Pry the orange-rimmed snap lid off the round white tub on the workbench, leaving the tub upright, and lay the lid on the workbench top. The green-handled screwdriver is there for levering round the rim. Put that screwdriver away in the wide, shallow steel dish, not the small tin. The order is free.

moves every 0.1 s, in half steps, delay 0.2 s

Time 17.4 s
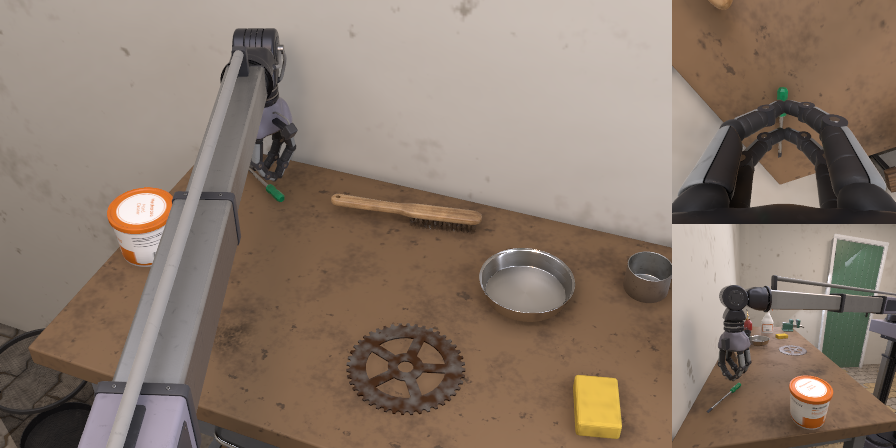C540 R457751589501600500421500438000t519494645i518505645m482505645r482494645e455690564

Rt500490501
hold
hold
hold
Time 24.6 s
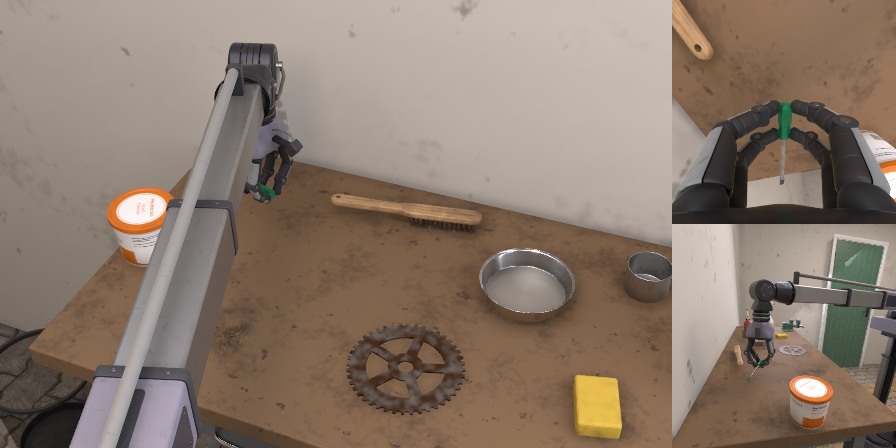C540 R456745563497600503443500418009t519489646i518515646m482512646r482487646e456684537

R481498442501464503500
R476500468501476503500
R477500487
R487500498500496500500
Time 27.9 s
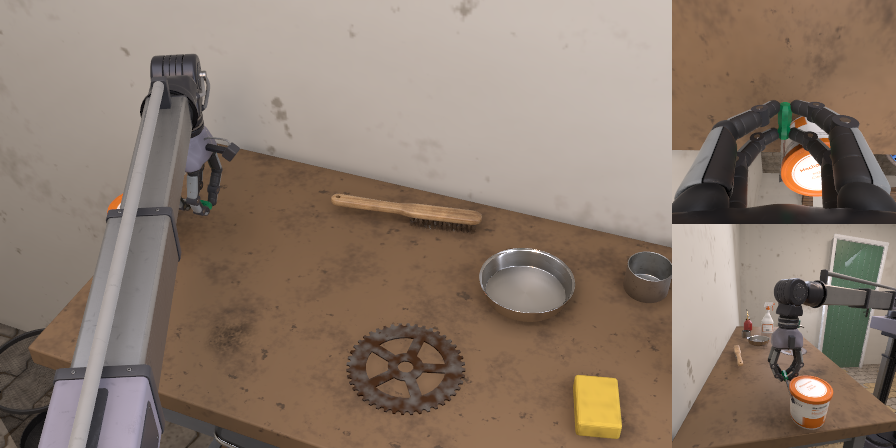C540 R429745560499600501465500406009t519489646i518514646m482512646r482487646e430684534

hold
R497502501501500503500
hold
hold
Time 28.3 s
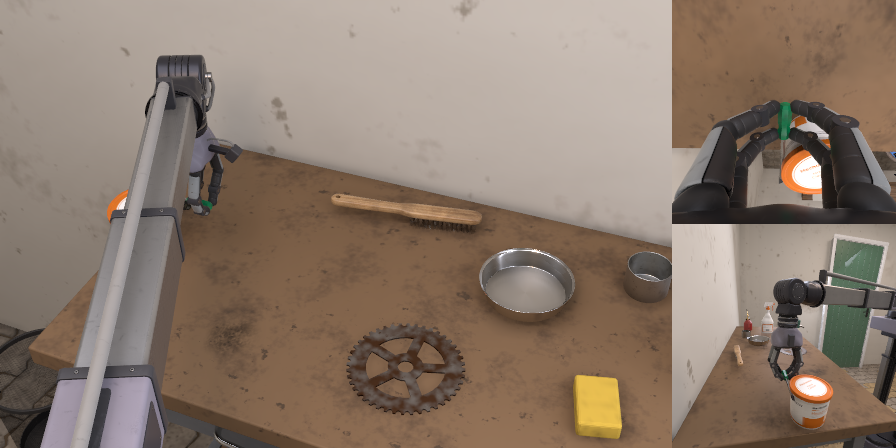C540 R429745560497600502465501406009t519489646i518514646m482512646r482487646e431684534

R516498505499498497500
R536498511499498494500
R552500515499502497500
R563502513500506500500
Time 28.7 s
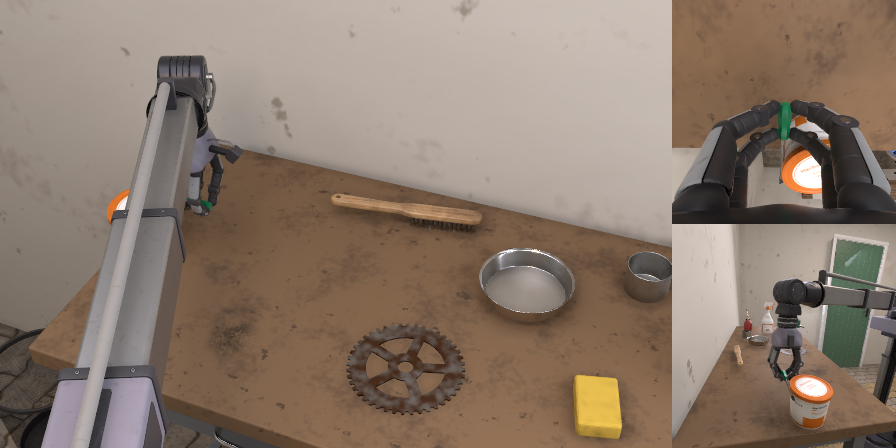C540 R431745560498600502465501406009t519489646i518514646m482512646r482487646e433683535

R573500502501514503500
R578500491502520504500
R580500483502522504500
R579500478502522504500
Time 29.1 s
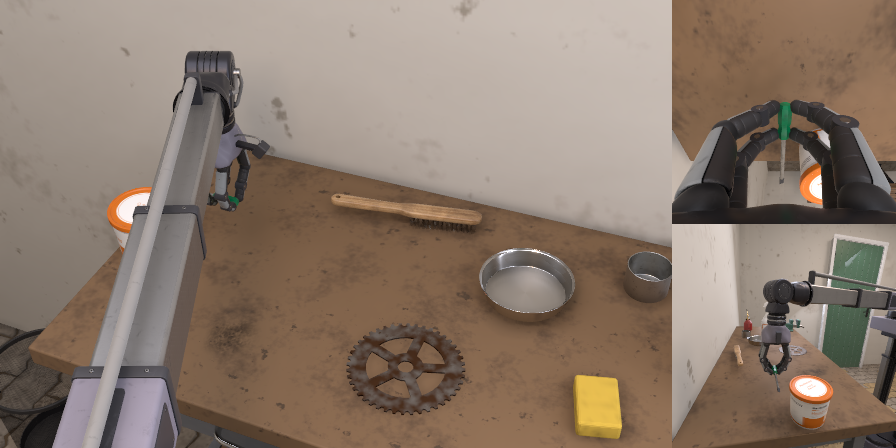C540 R444745562497600502459500409009t519489646i518514646m482512646r482487646e447684535

R577500476502520504500
R580500473502518504500
R578500472502518504500
R575500473502518504500
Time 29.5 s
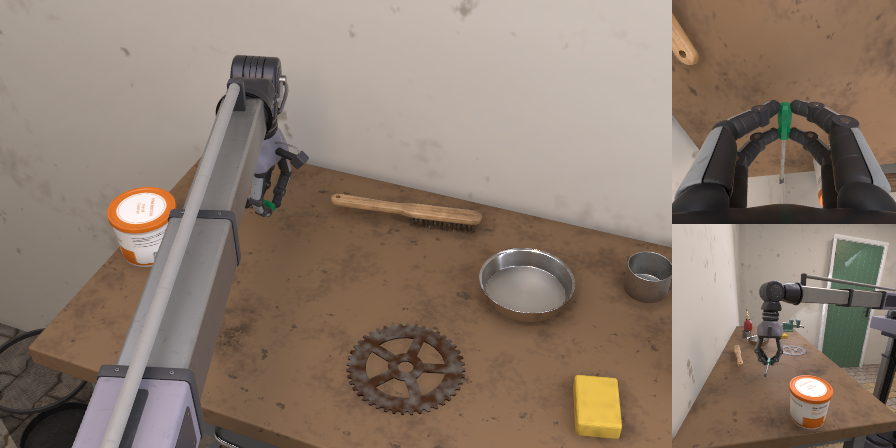C540 R461745557495600504445501416009t519489646i518514646m482512646r482487646e463684529

R573500472503518502500
R573500469503518502500
R574500467502518501500
R576500468501518503500
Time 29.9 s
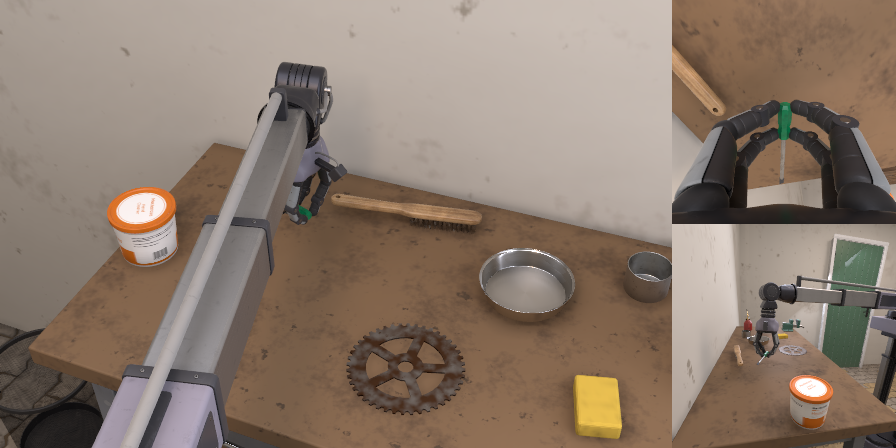C540 R476745551493600507435501424009t519489646i518514646m482512646r482487646e478684521

R576500468503516502500
R574498467503516502500
R574498467503516502500
R575500470502514501500
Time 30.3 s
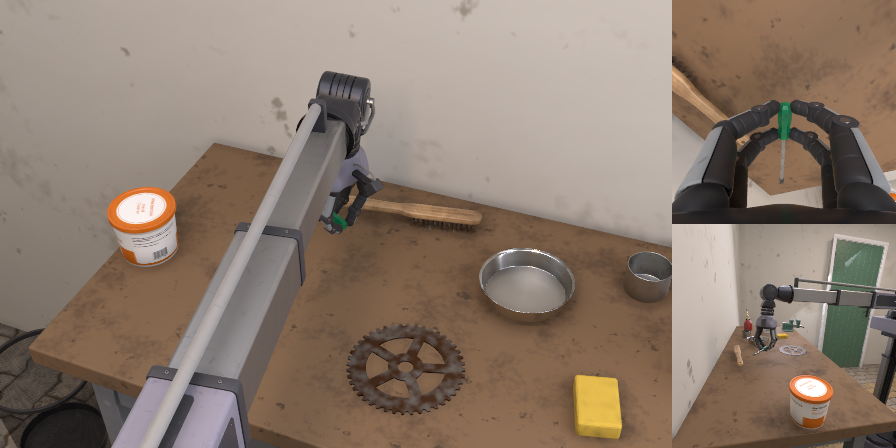C540 R490745545492599509427500432009t519489646i518514646m482512646r482487646e488684516

R575500470502514501500
R575498470503514502500
R576498468503514502500
R577498467502514501500
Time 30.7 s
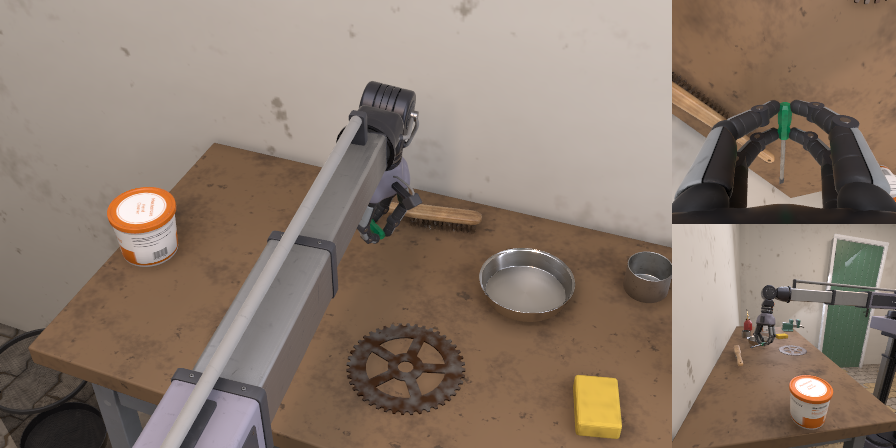C540 R507745538492599512419501441009t519489646i518514646m482512646r482487646e506684506

R577500467502514501500
R576500468502514501500
R574500467502512501500
R574498467502512501500
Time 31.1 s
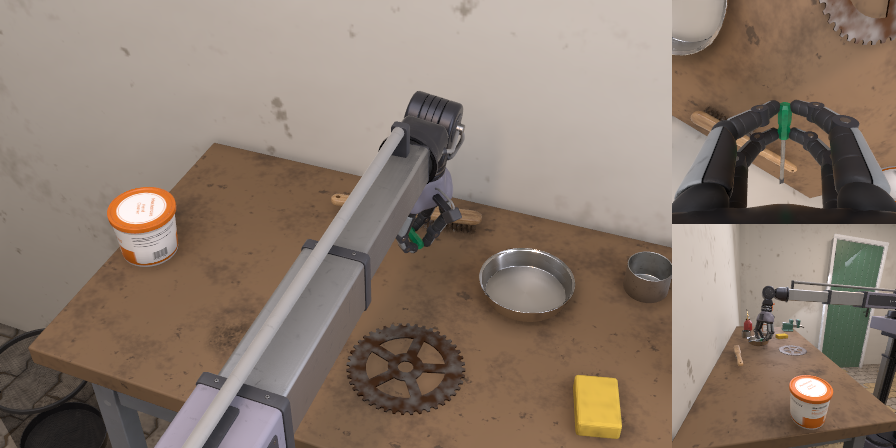C540 R521744532492599515414500448009t519489646i518514646m482512646r482487646e516684500

R573498469504512501500
R575498470503512499500
R576500471502510501500
R576500471502510501500
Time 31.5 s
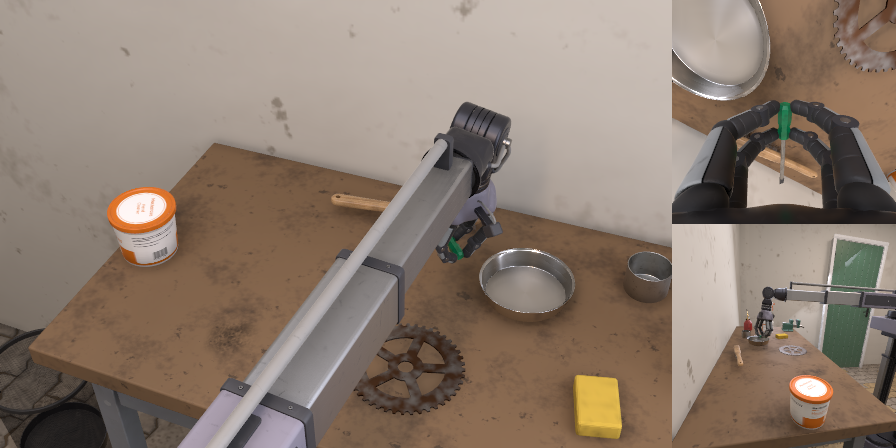C540 R536744525492598517410501456009t519489646i518514646m482512646r482487646e529684492

R576500471
R573500472500504500500
R571500475500502500500
R563500477
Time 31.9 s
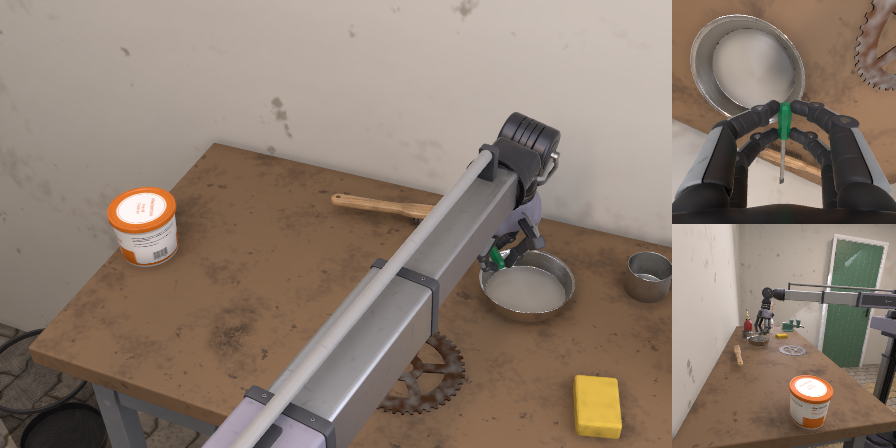C540 R554744518493598519407500463009t519489646i518514646m482512646r482487646e547684485

R545500482
R529500488
R513500494
hold
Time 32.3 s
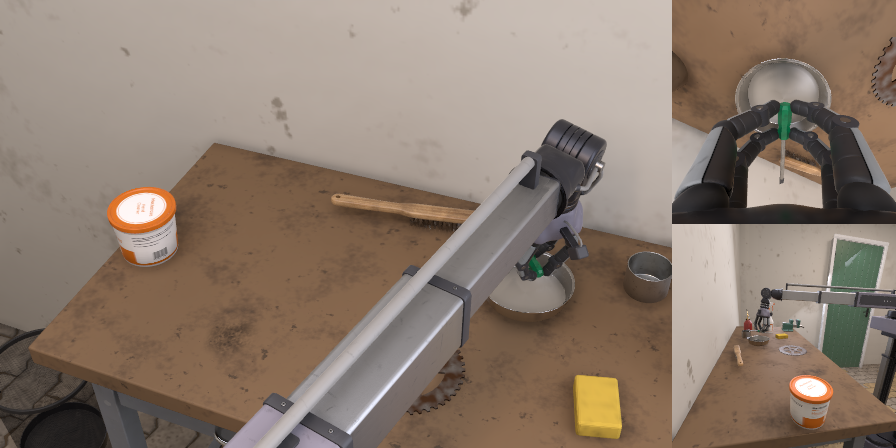C540 R565744514493598519407500463009t519489646i518514646m482512646r482487646e555684482

hold
hold
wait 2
R499500502
hold
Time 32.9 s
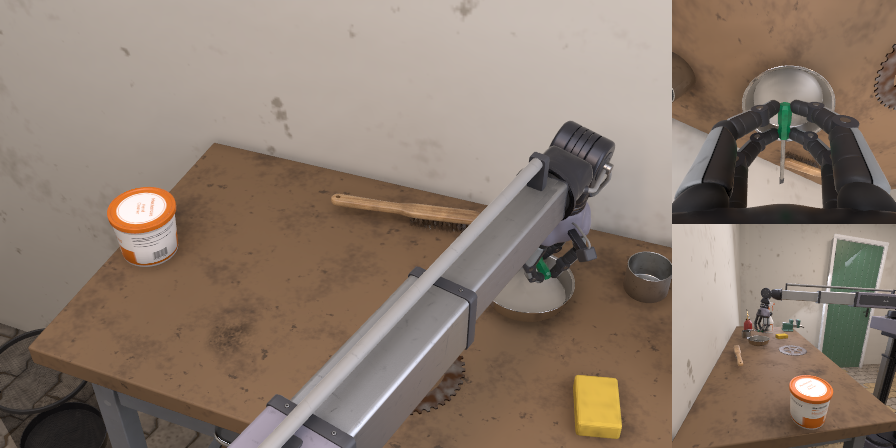C540 R567744513493598519407500463009t519489646i518514646m482512646r482487646e556684481

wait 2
R493500496
R488500492
R491500492
hold
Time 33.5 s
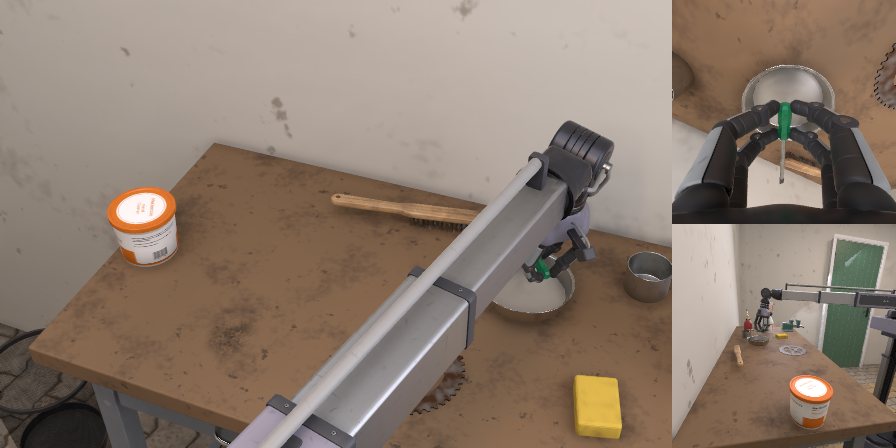C540 R566744513493598519407500463009t519489646i518514646m482512646r482487646e555684481

R500500500
hold
hold
R500510500e501510498
R500526500e501528498
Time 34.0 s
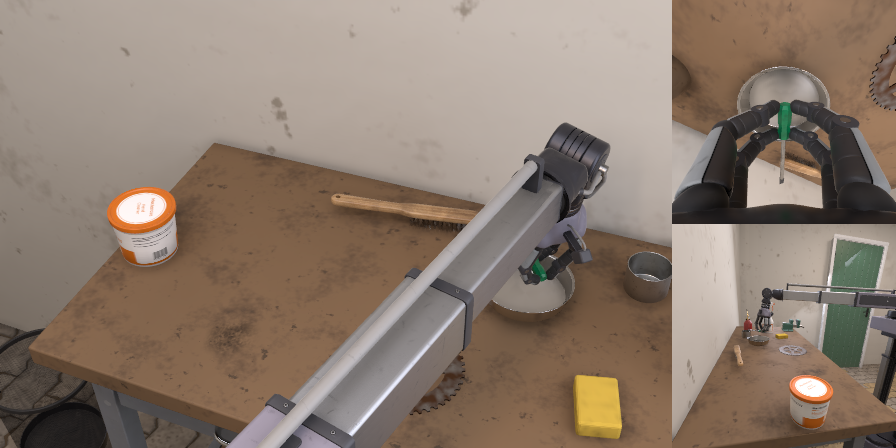C540 R565744512493598519407500463009t519489646i518514646m482512646r482487646e555684480

R500544500e500540500
R500552500e499546502
R500552500e500546500
R500544500e499546497
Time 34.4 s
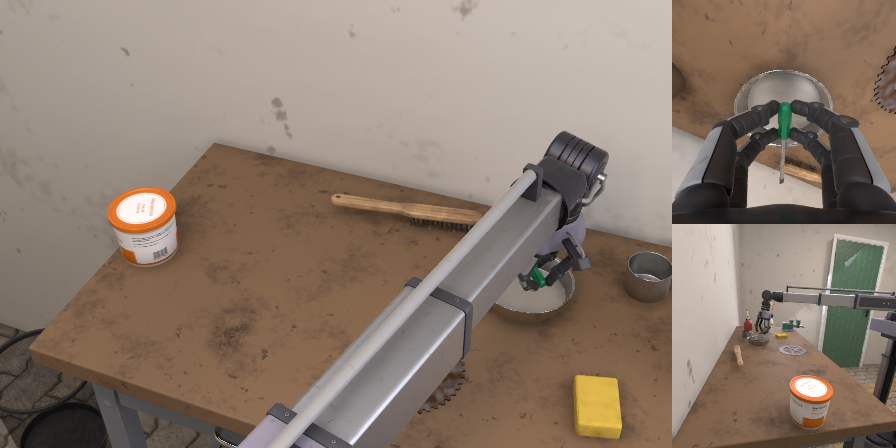C540 R565750512493598519407500463009t519489646i518514646m482512646r482487646e555691480

R500532500e501532496
hold
hold
hold
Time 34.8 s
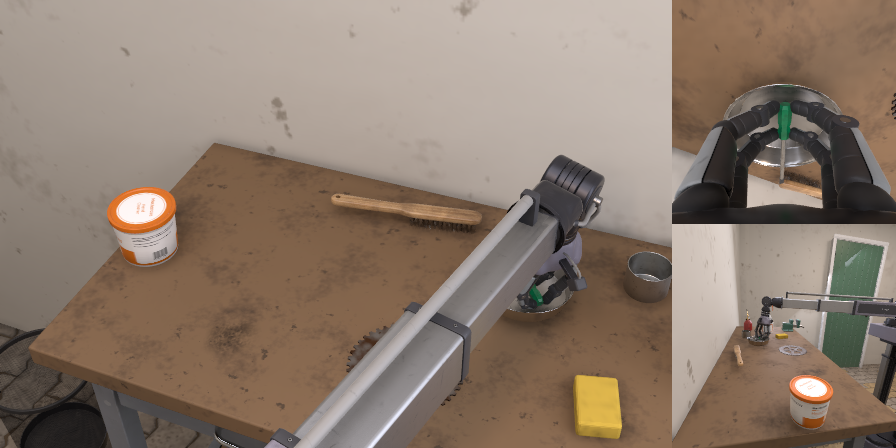C540 R565758512493598519407500463009t519489646i518514646m482512646r482487646e555697480

hold
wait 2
R500502500
R500504500
R500506500
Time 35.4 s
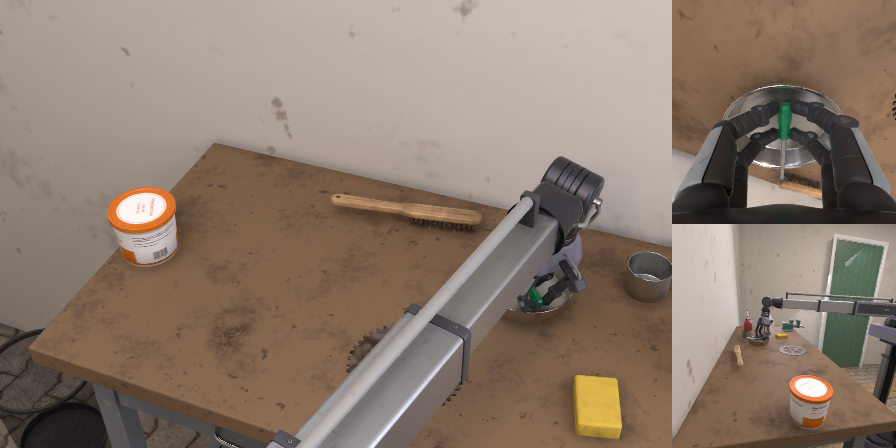C540 R565758512493598519407500463009t519489646i518514646m482512646r482487646e555697480

R500508500
R500510500
R500510500
R500508500
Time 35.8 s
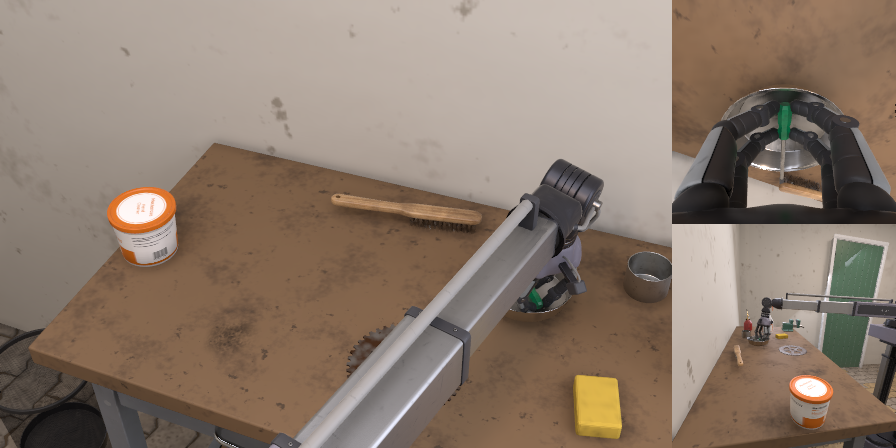C540 R565759512493598519407500463009t519489646i518514646m482512646r482487646e555699480

R500500500t500526485i500464478r500537477e500496500
hold
hold
hold
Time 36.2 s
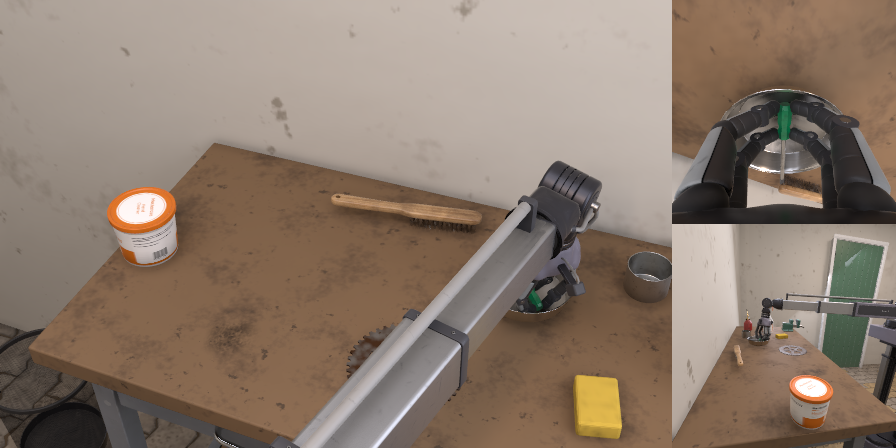C540 R565760512493598518407501463009t519489645i518514645m482512645r482487646e555699480

hold
Rt500514494i500480491m500480491r500520491
Rt500499500i500499500m500499500r500501500
Ri500501500m500501500r500499500
Rt500499500i500501500m500501500r500499500
Rt500499500i500501500m500501500r500499500
Rt500497500i500502500m500502500r500498500
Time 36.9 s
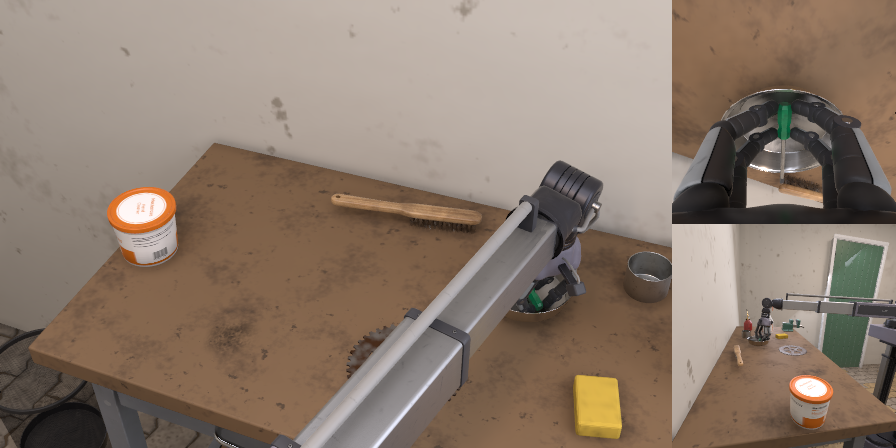C540 R565759512493598519407501463013t519487646i518516646m482514646r482485647e555699480

Rt500490501i500508501m500508500r500493500
R499498502t500488501i500510501m500508500r500493500
R499490502t500488501i500511501m500506500r500495500e500490500
R502474501t500492500i500509501e500474500
R500458500t499500500i500503500e501460498
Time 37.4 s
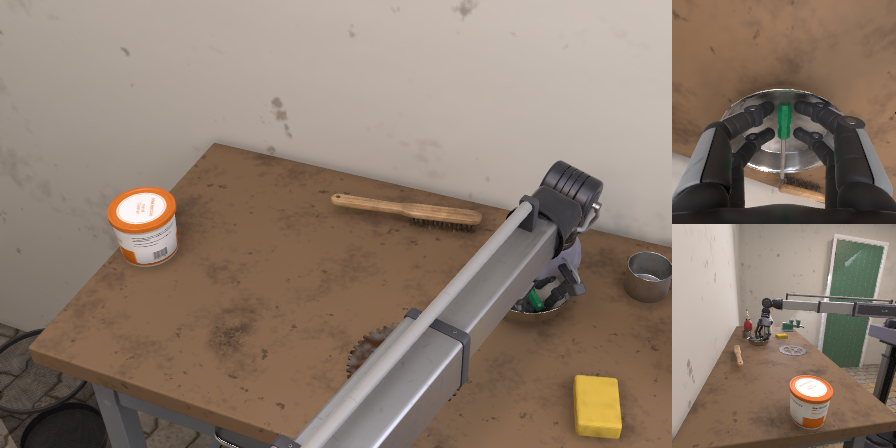C540 R565759512493598519407500463030t519477646i518523646m482521646r482478647e555698480

R500446500t500503500i500497500e501454496
R500442500t500504500i500495500e502454494
R500442500e501454496
R500442500e499454497
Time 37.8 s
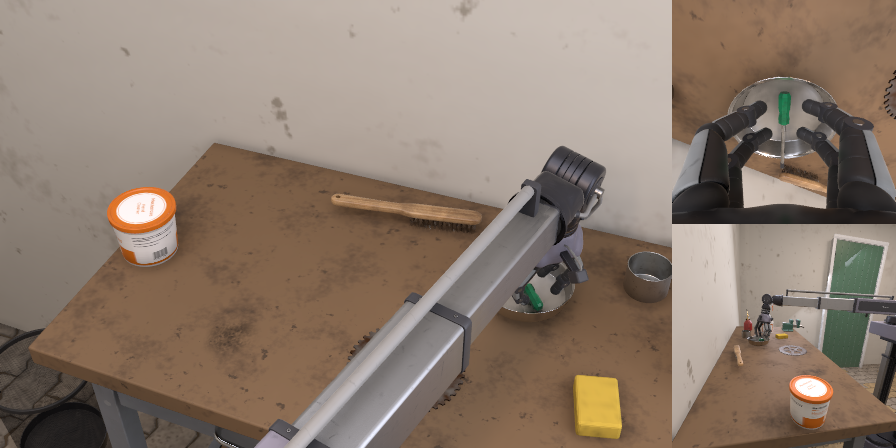C540 R565751512493598519407500463035t518475646i518526647m482523646r482477647e555689480

R500442500e501454498
R500442500i500499500e501454498
R500446500e500454500
R500456500e498454506
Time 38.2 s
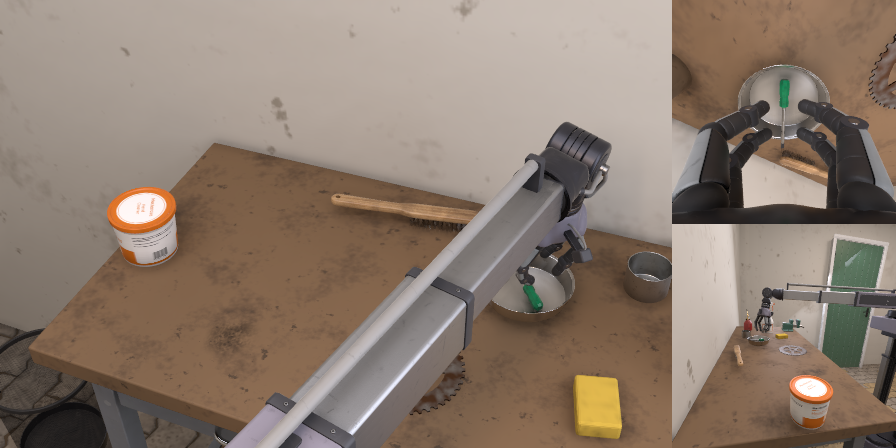C540 R565741512493598520407500463031t518477646i518524647m482523646r482477647e555679480

R500474500e498472503
hold
hold
hold
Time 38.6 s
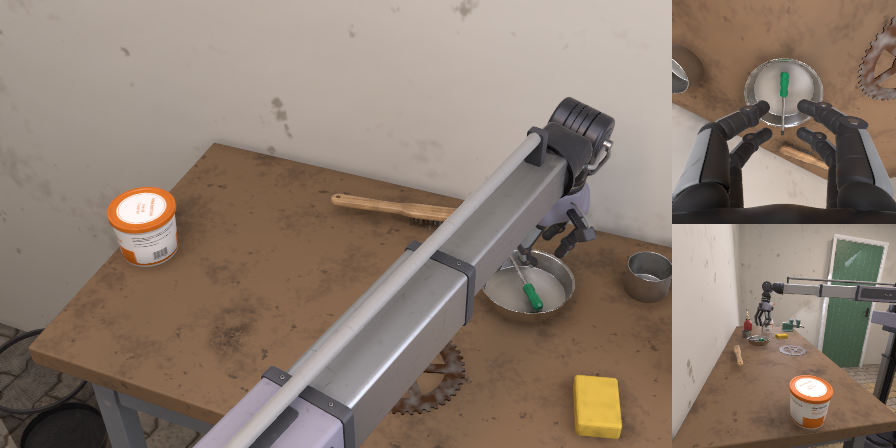C540 R565734512493598519407500463030t518477646i518523647m482523646r482477647e555673480

hold
R477500506t500499500i500502500m500502500r500498500
R454500513500502500500t500493500i500507500m500507500r500493500
R434500517498504499500t500488500i500513500m500513500r500487500
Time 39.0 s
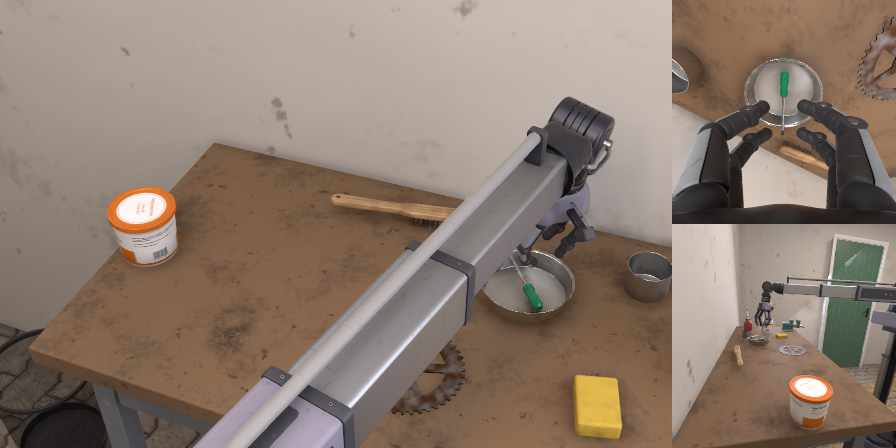C540 R565734512493598519407500463030t518477646i518523647m482523646r482477647e555673480

R429500518498504499500t500484500i500516500m500516500r500484500
R423500519498504499500t500483500i500518500m500518500r500482500
R424500522498506499500t500482500i500518500m500518500r500482500
R421500522497506501500t500482500i500519500m500519500r500481500
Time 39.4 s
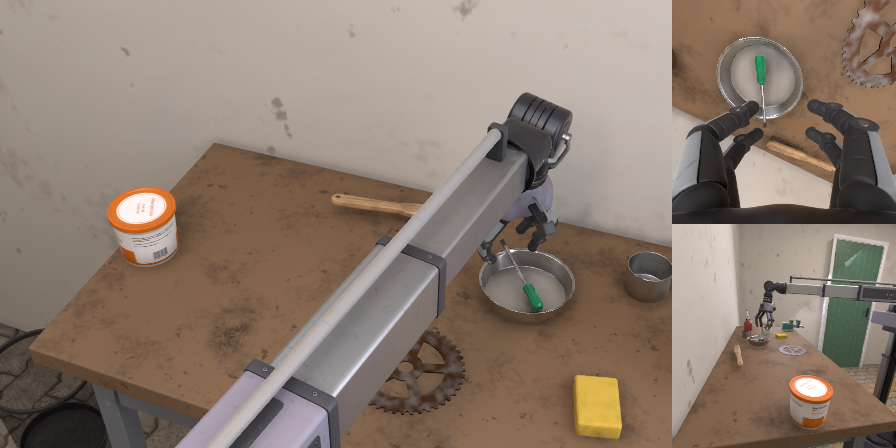C540 R549734516494598518406501466064t518460647i518540647m482540647r482461647e540673484

R424500522496506499500t500485500i500518500m500518500r500481500
R423500519496506499500t500483500i500518500m500518500r500482500
R422500521498506499500t500483500i500517500m500517500r500483500
R422502521498506499500t500489500i500511499r500489499
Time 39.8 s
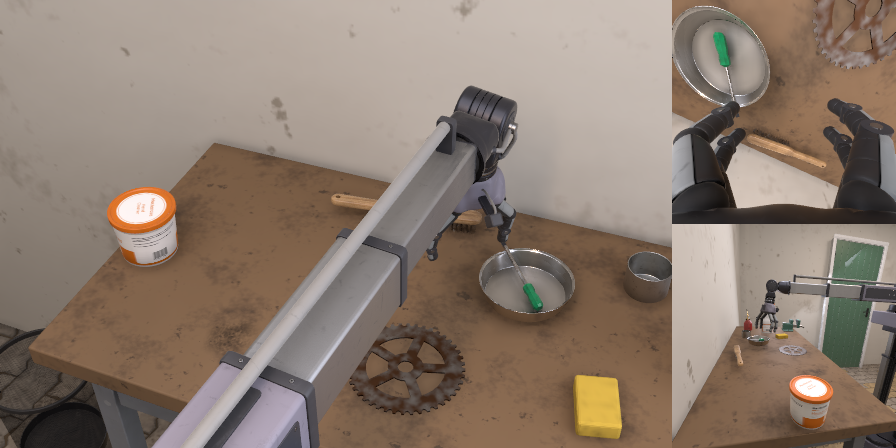C540 R533734521496599516405501470109t518438647i518563647m482563647r482437647e524673489

R423502519497506501500
R421502518497506501500t500499500m500501500
R423500519497506501500
R425500520497506501500
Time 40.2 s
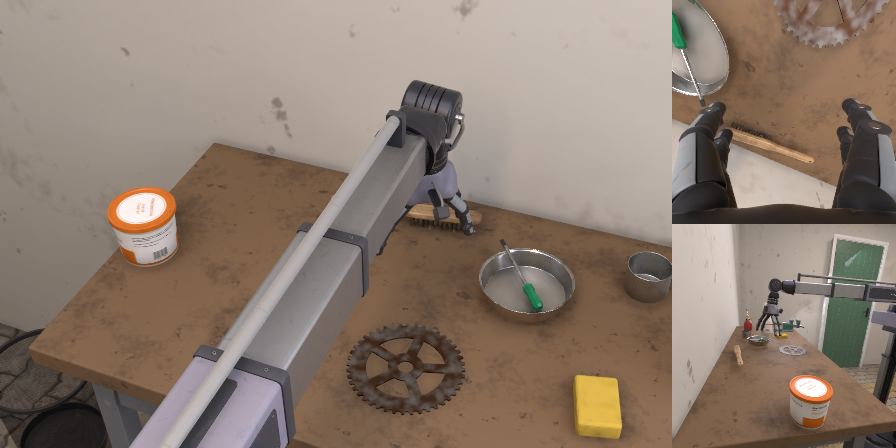C540 R516734525497599514403500474126t518426647i518573646m482574647r482426647e509673493

R425500523496506499500
R425500523497506498500
R424500522498508499500
R422502521497508501500
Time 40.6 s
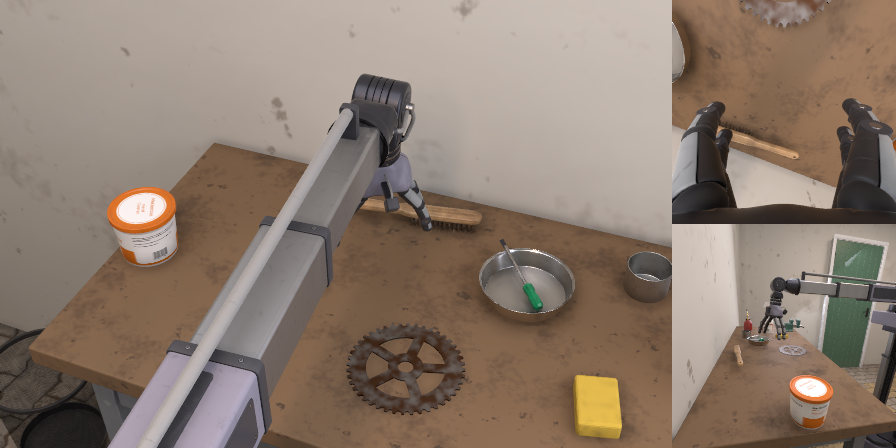C540 R501734530498599512402501479126t518426647i518574646m482574647r482426646e494673499

R425502520496506499500
R422502521496506499500
R420500520497508501500
R422500521497508501500
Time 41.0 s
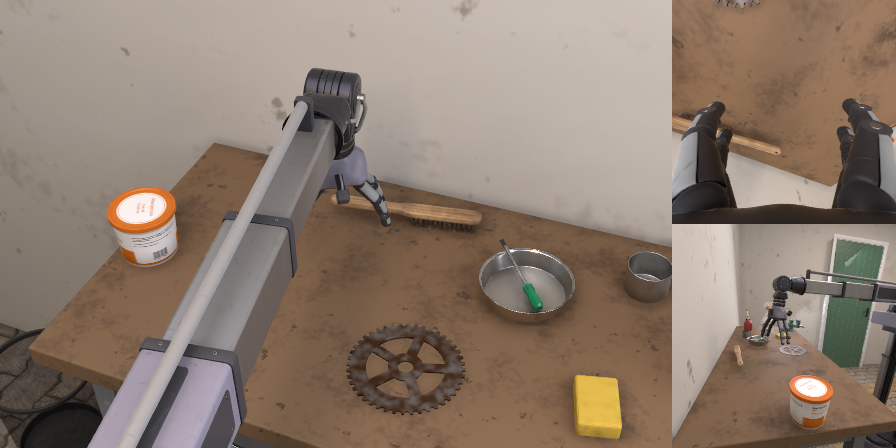C540 R484735534499600510401501484126t518426647i518574646m482574647r482426646e479673504

R424500522497506501500
R421500522497506501500
R420500520496508499500
R420500520496508499500
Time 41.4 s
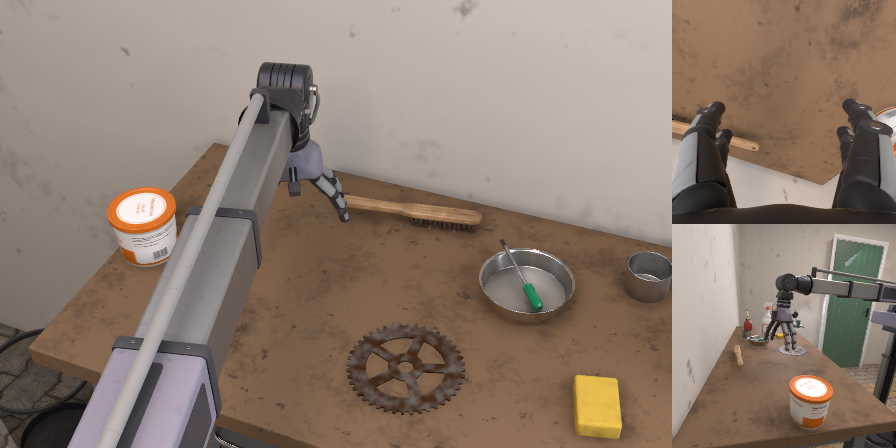C540 R468735539500600508401501489126t518426647i518574646m482574647r482426646e465673509

R420500520497506501500
R421500518497506501500
R419500519497506501500
R422500521497506501500
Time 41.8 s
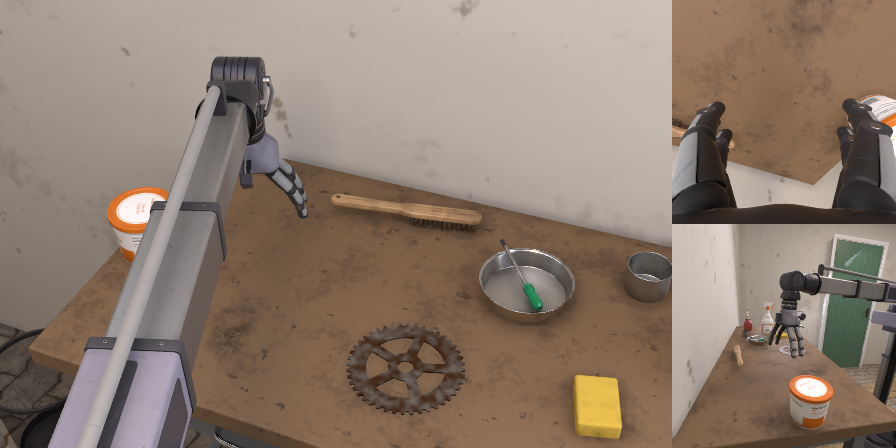C540 R451735543500600505400501495126t518426647i518574646m482574647r482426646e449673515

R424500522497506501500
R422500521497506501500
R422500521497506501500
R422500521497506501500
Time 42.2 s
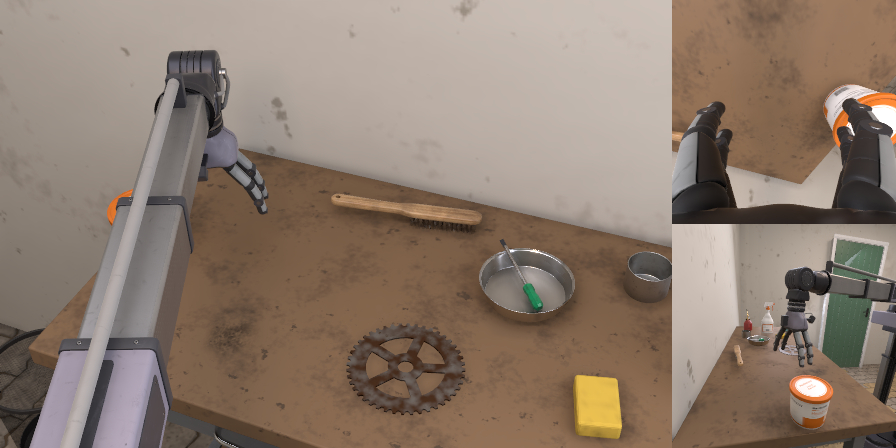C540 R437735546501600503400501499126t518426647i518574646m482574647r482426646e439673519

R423500524497506501500
R420500524497504501500
R421500522497504501500
R428500520497504501500
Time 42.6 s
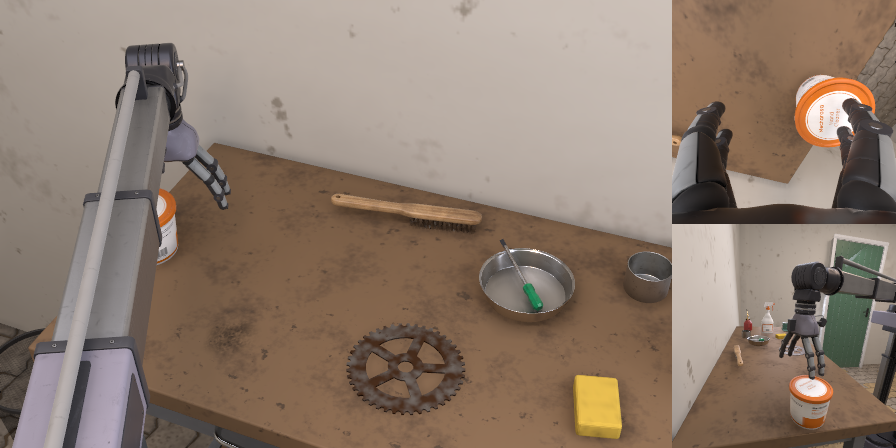C540 R419735552501600501400501503126t518426647i518574646m482574647r482426646e420673526

R439500517
R454500513500502500500
R470500506500502500500
R484500502
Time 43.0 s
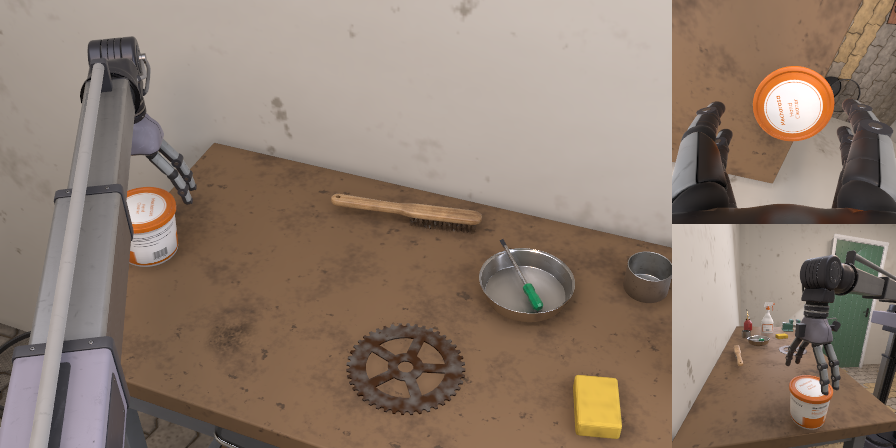C540 R406735555501600500400501505126t518426647i518574646m482574647r482426646e408673531

R496500502
hold
hold
R500500500
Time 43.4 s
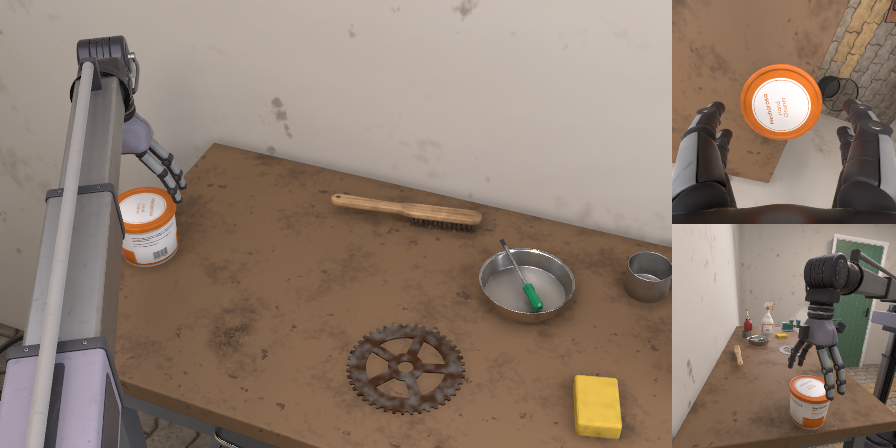C540 R404735556501600499400501506126t518426647i518574646m482574647r482426646e407673532

hold
R500504500
R500518500e503518499
R500534500e503534499
R500542500e503542499
R500538500e500536500
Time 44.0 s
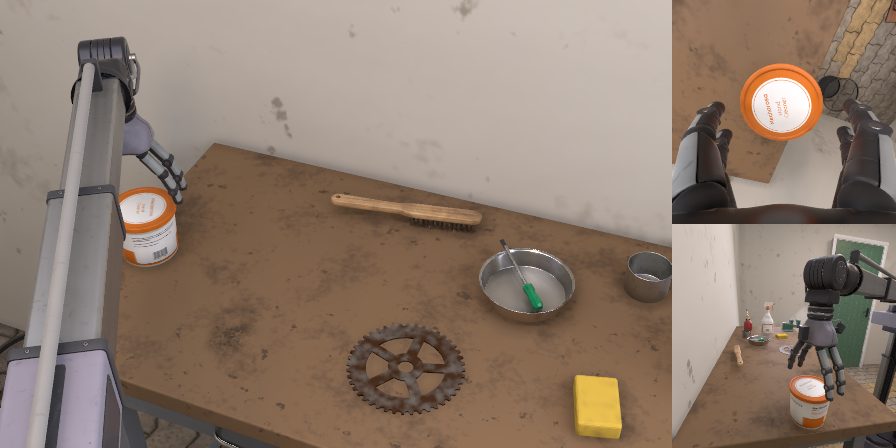C540 R404737556501600500400501506126t518426647i518574646m482574647r482426646e407677532

R500522500e500522500
hold
hold
hold
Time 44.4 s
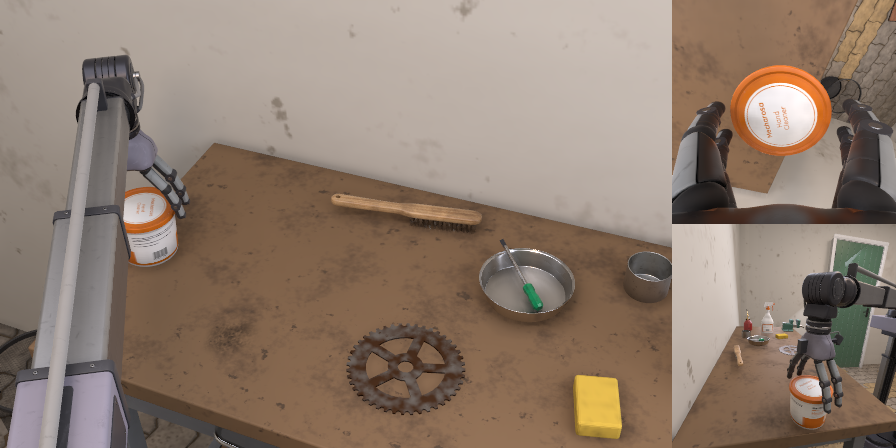C540 R404744556501600499400501506126t518426647i518574646m482574647r482426646e407682532

hold
Rt500501500i500499500m500499500r500501500
Rt500506500i500493500m500494500r500507500
Rt500512500i500488500m500488500r500512500
Rt500511500i500488500m500489500r500512500
Rt500507500i500488500m500490499r500511500
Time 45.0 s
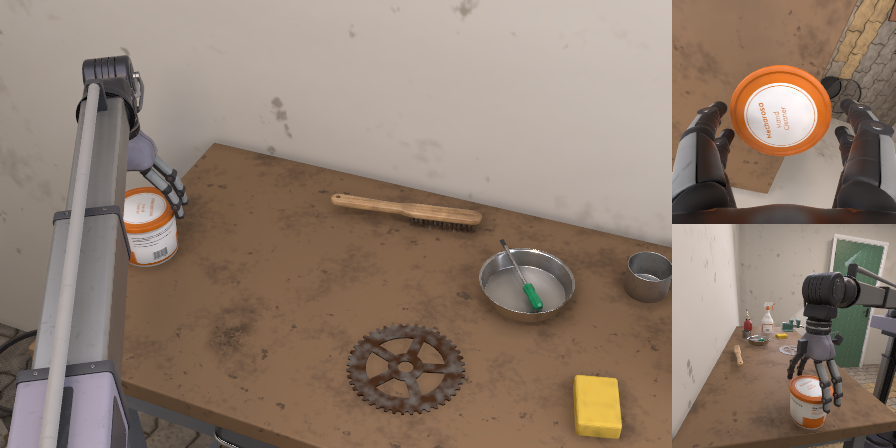C540 R404744556501600499400501506118t518433647i518566647m482567647r482433647e407682532

Rt500495500i500495500m500490499r500499500
Rt500500501i500494501m500498501r500505501
Rt500507502i500489502m500494502r500514502
Rt500515503i500484502m500489503r500523503
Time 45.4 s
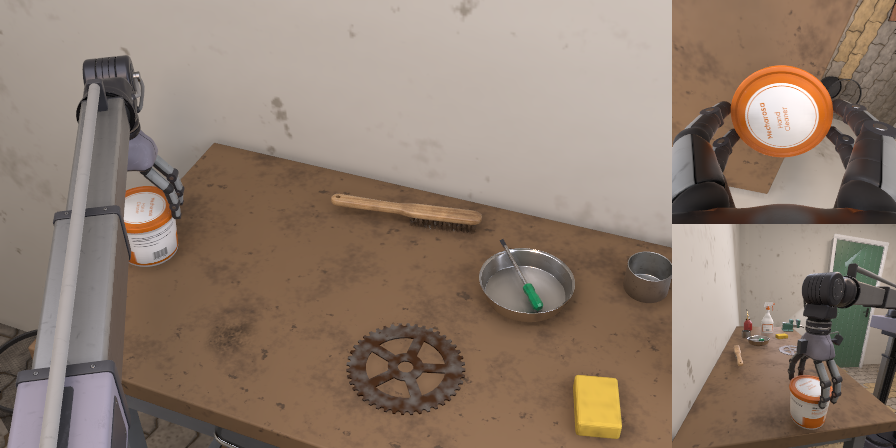C540 R404744556501600499400501506112t518432647i518560646m482558646r482436646e407682532

Rt500512502i500483502m500486502
Ri500482502r500520502
Rt500510502i500481502r500519502
hold
